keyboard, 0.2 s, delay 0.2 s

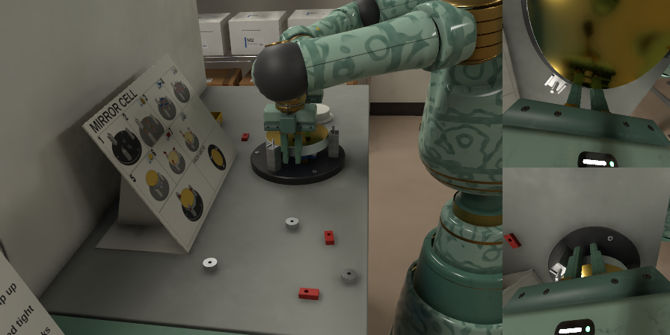R 85 531 1182, 1 100 3, 98 0 -21, 16. L 50 532 1018, -1 100 -3, 98 0 -20, 16. Base. Camera 587, -4 48 88, 100 8 0

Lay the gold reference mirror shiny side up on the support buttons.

R> d1 f1 w3 x1 L> s4 x1
